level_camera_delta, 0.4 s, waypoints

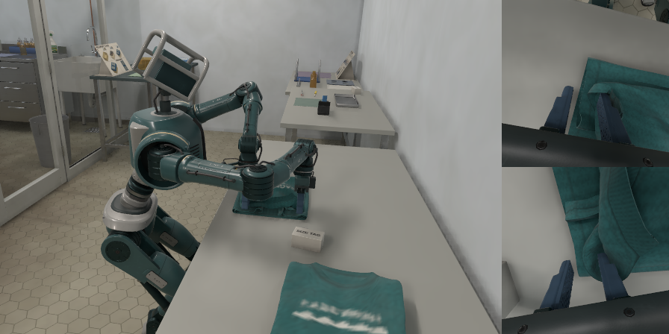R 186 631 1215, -2 99 -16, 14 17 98, 32. L 1 631 1239, -3 99 -16, 14 16 98, 32. Base. Camera 1468, 1 37 93, 100 -3 0

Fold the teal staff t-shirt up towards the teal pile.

R485497441480500503499 L495497441480500502499 B500500500
